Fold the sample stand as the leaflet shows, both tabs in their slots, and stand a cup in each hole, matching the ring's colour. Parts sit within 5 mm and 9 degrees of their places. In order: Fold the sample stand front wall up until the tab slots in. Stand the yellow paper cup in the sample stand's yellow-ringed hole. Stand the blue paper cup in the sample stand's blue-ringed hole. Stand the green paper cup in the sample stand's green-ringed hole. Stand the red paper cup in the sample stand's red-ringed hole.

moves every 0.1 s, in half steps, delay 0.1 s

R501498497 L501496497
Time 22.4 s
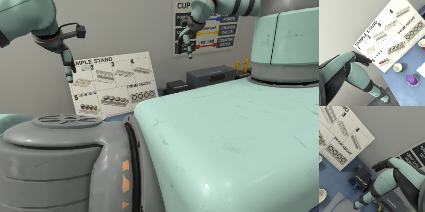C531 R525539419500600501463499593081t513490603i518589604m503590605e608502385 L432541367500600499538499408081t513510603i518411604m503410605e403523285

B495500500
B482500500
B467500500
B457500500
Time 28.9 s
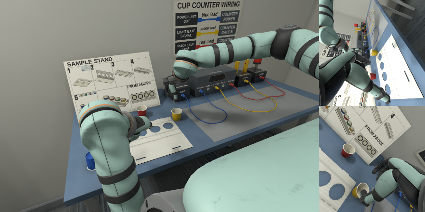C531 R510581398500600500465500594033t513507598i513571598m505536562e592523371 L483582339472586544428511432061t513511603i513411604m505464562e491607275

R499498496t500503499i500497498m500500499
Rt499493497i499507498m500500501
Rt500499500i500500499
Rt500496498i500505499m500500501
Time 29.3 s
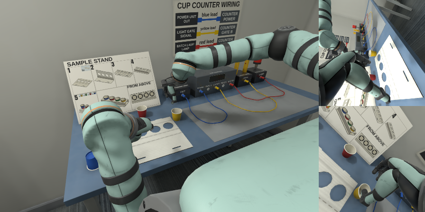C531 R509581398500600500465499594030t513510597i513568597m505537561e591524371 L483582339471585544427510432061t513511603i513411604m505464562e492607275

R501494497 L501496497
R501492496 L501494497
hold
R501496497
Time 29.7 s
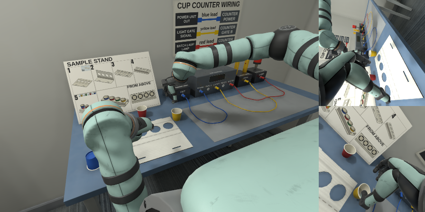C531 R509581398500600500465499594036t513506595i513573596m505537562e591524371 L483582339471585544427510432061t513511603i513411604m505464562e492607275

hold
hold
L502494499
L508488504504502501500e487500504
L518480511507506502500e467500507
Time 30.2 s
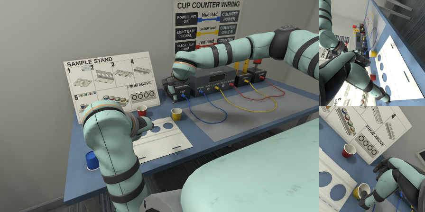C531 R509581398500600500465499594037t513506595i513573596m505537562e591524371 L483581339471585544427510432061t513511603i513411604m505464562e492607275

L532470519512512504500e442496511
L546462524515516508500e418488515
L559466524516520509500e396478516
L566478520516524509500e379468516
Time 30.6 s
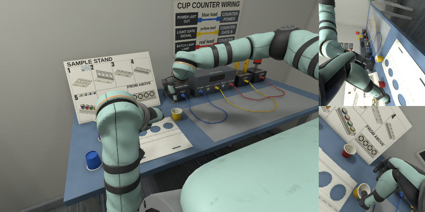C531 R509581398500600500465499594037t513506595i513573596m505537562e591523371 L490576344471580553422512439061t513511603i513411604m505464562e480606278

L565496512513526508500e370452514
L556516504507526508500e364434510
L541536497501526508500e367418501
L518552492496522508500e375406492
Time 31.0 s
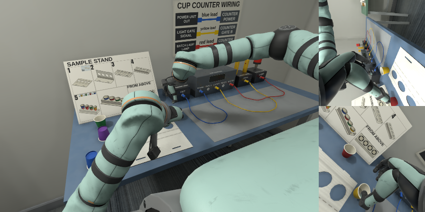C531 R509581398500600500465499594037t513506595i513573596m505537562e591524371 L505576347476573564410509456061t513511603i513411604m505464562e453595282

L494562487494516506500e386398481
L473562484491510503500e403398476
L461554484488506502500e423404471
L457544485488502502500e442416471
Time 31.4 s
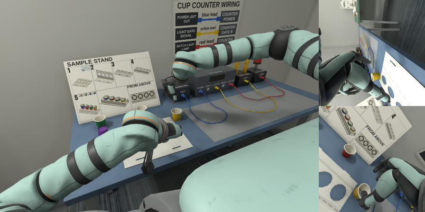C531 R509581398500600500465499594037t513506595i513573596m505537562e591524371 L502590345478575563406502465061t513511603i513411604m505464562e429575279

L459530486491500499500e459432474
L471518489493498498500e475454481
L485508494e489476493
L497500497e496492499
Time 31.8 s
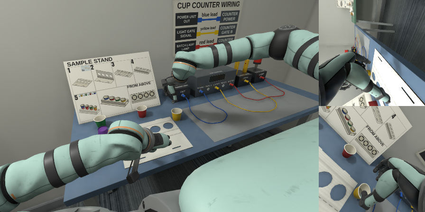C531 R509581398500600501465499594037t513506595i513573596m505537562e591523371 L494596342478578558407500464061t513511603i513411604m505464562e419560274

hold
hold
hold
L504504501
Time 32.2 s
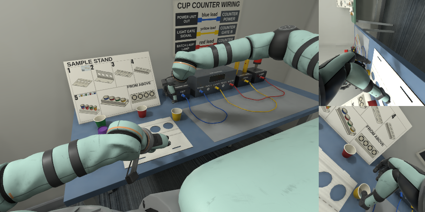C531 R509581398500600500465499594037t513506595i513573596m505537562e591524371 L494597342478579558407500464061t513511603i513411604m505464562e419559273

L508514504
L511524507
L513530508
L513532508
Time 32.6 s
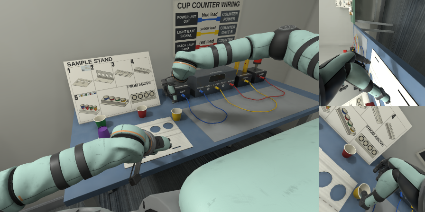C531 R509581398500600501465499594037t513506595i513573596m505537562e591524371 L496601344478579558407500464061t513511603i513411604m505464562e420562274

L513532508
L513526506
L508516506
L505508503
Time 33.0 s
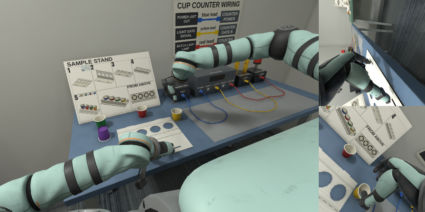C531 R509581398500600500465499594037t513506595i513573596m505537562e591524371 L498608346478579558407500464061t513511603i513411604m505464562e423569275

hold
hold
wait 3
L500500500
hold
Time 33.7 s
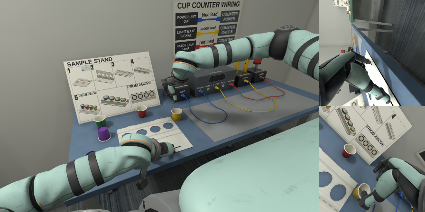C531 R509581398500600500465499594037t513506595i513573596m505537562e591524371 L498609346478579558407500464061t513511603i513411604m505464562e424570275

hold
L502500499
hold
hold
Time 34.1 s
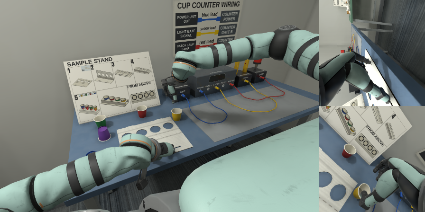C531 R509581398500600500465499594037t513506595i513573596m505537562e591524371 L498609346478579558407500464061t513511603i513411604m505464562e424570275

L502500499501500497500
L500500500
L499500498
L499500498
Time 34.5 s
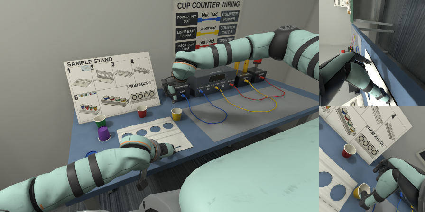C531 R509581398500600500465499594037t513506595i513573596m505537562e591524371 L498610346479579558407501464061t513511603i513411604m505464562e424570275

hold
L500500500
hold
L502500499
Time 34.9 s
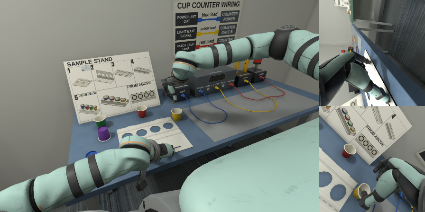C531 R509581398500600501465499594037t513506595i513573596m505537562e591524371 L498610347479578558407501464061t512511603i513411604m505464562e424571274

hold
L502502499
hold
L501496497t502499500
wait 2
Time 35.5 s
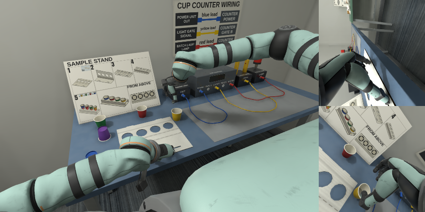C531 R509581398500600501465499594037t513506595i513573596m505537562e591524371 L498611346478578558407501464061t511511603i513411604m505464562e424571274

L502498499t503499501
hold
hold
hold
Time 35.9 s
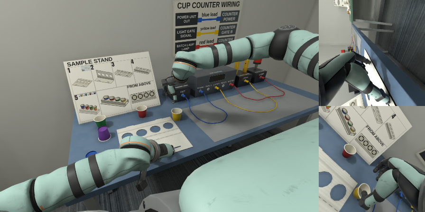C531 R509581398500600501465499594037t513506595i513573596m505537562e591524371 L498611347479578558407501464061t512511603i513411604m505464562e424571275

L501500497
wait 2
L502500499
L501502497t504498500
hold
L501500497
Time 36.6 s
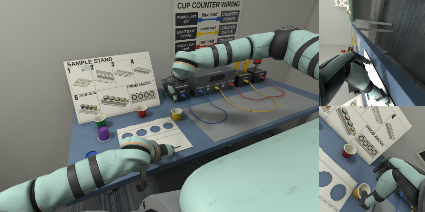C531 R509581398500600501465499594037t513506595i513573596m505537562e591524371 L498611346478578558407501464061t511511603i513411604m505464562e424571274

L499500496
L496500495t505497501
L496502495t506497501
L494502496t507497501
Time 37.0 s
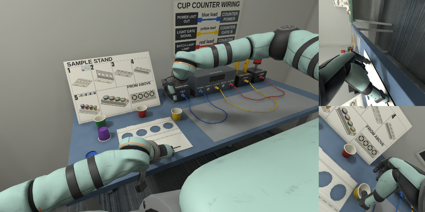C531 R509581398500600500465499594037t513506595i513573596m505537562e591524371 L497611346478578558407501464060t511509603i513411604m505464562e424571274

L494500496
L492502496t508498501
L492502496
L494502496t508498500
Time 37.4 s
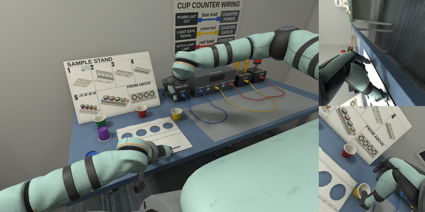C531 R509581398500600501465499594037t513506595i513573596m505537562e591524371 L496611345478578558407500464057t511507603i513411604m505464562e423570273

L495502497t509500499i500501500
hold
Lt508500500
L499500496t507500500i500499500
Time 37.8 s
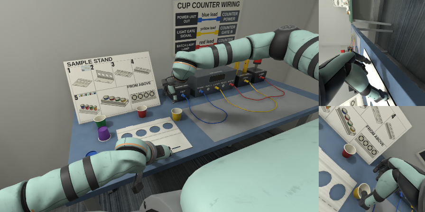C531 R509581398500600500465499594037t513506595i513573596m505537562e591524371 L495611345478578558406500465056t512506603i513412604m505464562e422569272

hold
L499502498t511500500
Lt512500500
Lt511500500
Lt510500500
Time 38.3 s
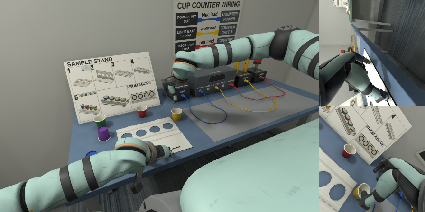C531 R509581398500600501465499594037t513506595i513573596m505537562e591524371 L495610345478578558406500465057t513507603i513411604m505464562e422569272

L499502498
Lt509500500
hold
L499500498
Lt508500500
hold
hold
Lt507500500
hold
hold
Lt506500500
hold
hold
hold
Lt506500500
Lt505500500
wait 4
Lt505500500
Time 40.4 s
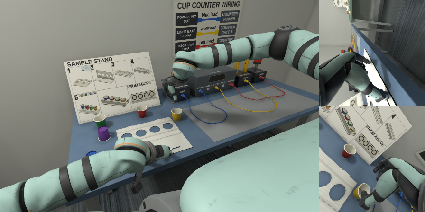C531 R509581398500600501465499594037t513506595i513573596m505537562e591524371 L495610345478578558407501464056t512506603i513411604m505464562e422569272

hold
Lt504500500
hold
hold
hold
hold
L502502499
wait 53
L501492497500500500500
L503486495499500498500
L501482491499496496500t502501500
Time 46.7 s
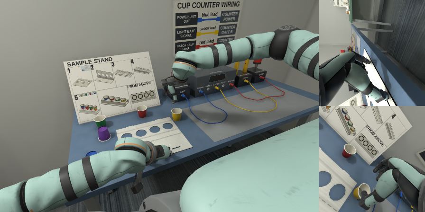C531 R509581398500600500465499594037t513506595i513573596m505537562e591524371 L495610345478578558407500464056t514506603i513411604m505464562e422569272

L500480487494490494500t498503501
L498486488489486491500t497504500
L496492489486482490500
L494494487484478491500
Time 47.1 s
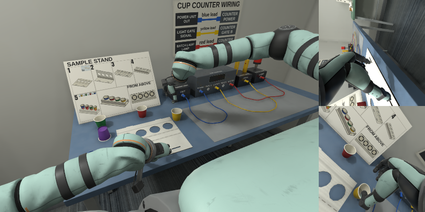C531 R509581398500600501465499594037t513506595i513573596m505537562e591524371 L495607342478582552409502458059t515509604i513411604m505464562e421567272

L494496487482478491500t499501500
L496496487484480489500
L496494487484480489500
L495494485482478489500
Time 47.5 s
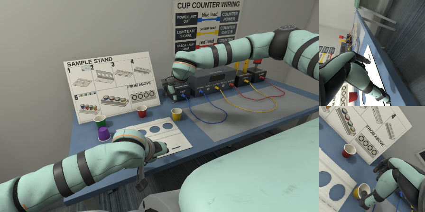C531 R509581398500600500465499594037t513506595i513573596m505537562e591524371 L493607339478590538417503444061t513511603i513411604m505464562e421567272

L495494485482478491500
L494494487484478491500
L494496487484480489500
L494496487484480489500
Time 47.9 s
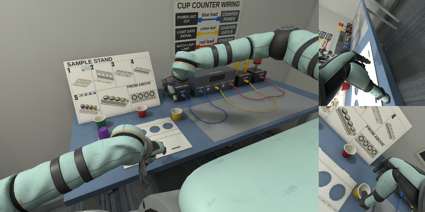C531 R509581398500600501465499594037t513506595i513573596m505537562e591524371 L492606336480595522428501430061t513511603i513411604m505464562e421566272

L494496487484478491500
L496496487484478489500
L494496489482480489500
L494496487482480489500
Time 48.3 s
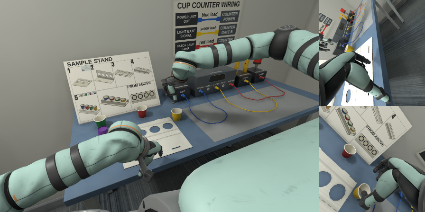C531 R509581398500600501465499594037t513506595i513573596m505537562e591524371 L491606333485599509439498421061t513511603i513411604m505464562e420564272

L494496487484480491500
L494498489487484492500
L497498491492488494500
L498498494495494497500
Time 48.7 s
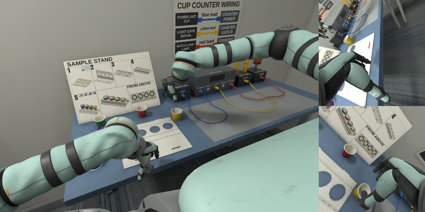C531 R509581398500600501465499594037t513506595i513573596m505537562e591524371 L489606330494600493452491413061t513511603i513411604m505464562e419562271

hold
L502496499
hold
hold
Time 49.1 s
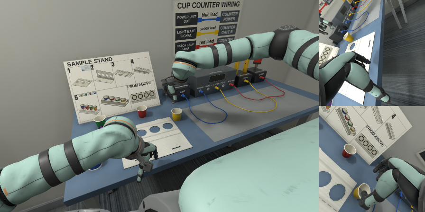C531 R509581398500600501465499594037t513506595i513573596m505537562e591524371 L489605330495599490454489412061t513511603i513411604m505464562e419562271

Lt515493502i501495498m500500505
Lt540467497i503485493m499491526
Lt549442483i507475483m498455542
Lt532425466i508475481m498418524
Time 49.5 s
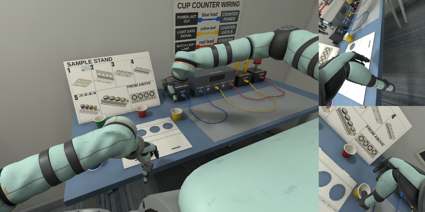C531 R509581398500600501465499594037t513506595i513573596m505537562e591524371 L489605330495599490454489412050t540494604i515401600m504461580e419562271

Lt498430461i506485487m500418496
Lt481455474
Li501497496
Lm500496495
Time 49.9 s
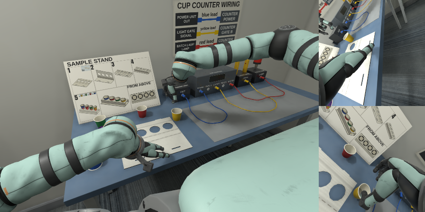C531 R509581398500600501465499594037t513506595i513573596m505537562e591524371 L489605330495599490454489412026t553417564i522382584m504374589e419562271

L501500497t496497499m500498498
L503506491m500499498
L503512484
L502516482
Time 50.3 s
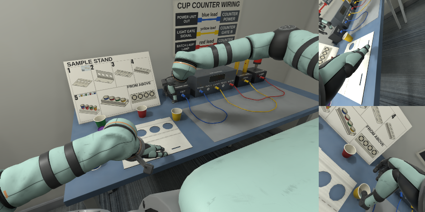C531 R509581398500600500465499594037t513506595i513573596m505537562e591524371 L489607329495599490454489412025t547413563i522380581m504371586e419562271

L502516482m500501500
L502508489m500501500
Lm500501500
Lm500496495
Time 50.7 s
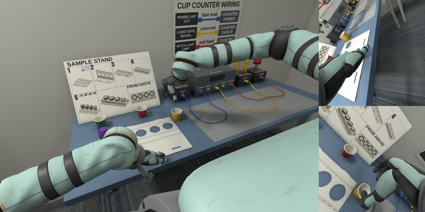C531 R509581398500600501465499594037t513506595i513573596m505537562e591524371 L489610326495599490454489412022t547413562i522380581m504376591e419564268

hold
hold
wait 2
L500498500
hold
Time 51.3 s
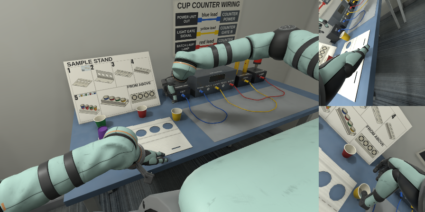C531 R509581398500600501465499594037t513506595i513573596m505537562e591524371 L489610326495599490454489412023t547413562i522380581m504374589e419564268

L502498499
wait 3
L502500499
L504502501
hold
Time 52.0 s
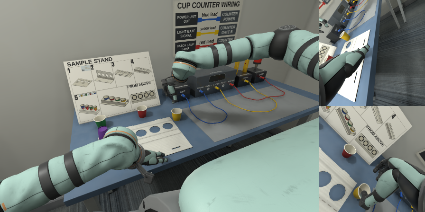C531 R509581398500600501465499594037t513506595i513573596m505537562e591524371 L489610326495599490454489412023t547413562i522380581m504374589e419565268

L502500499
L502502499
L504502499
hold
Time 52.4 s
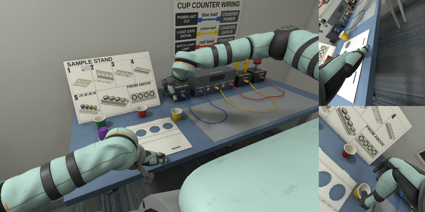C531 R509581398500600500465499594037t513506595i513573596m505537562e591524371 L490611326495599490454489412023t547413562i522380581m504374589e419565268

L502500499m500497496
L502502499m500497496
L502504499m500497495
Lm500497495
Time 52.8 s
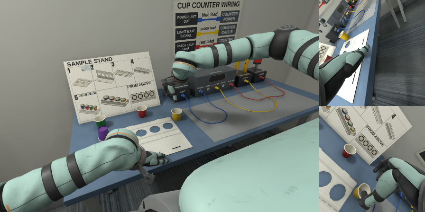C531 R509581398500600501465499594037t513506595i513573596m505537562e591524371 L490612327495599491454489412024t547413562i522380581m504373588e420566268

L502502499m500498496
L501504497m500498496
Lm500498496
L502496499m500499497
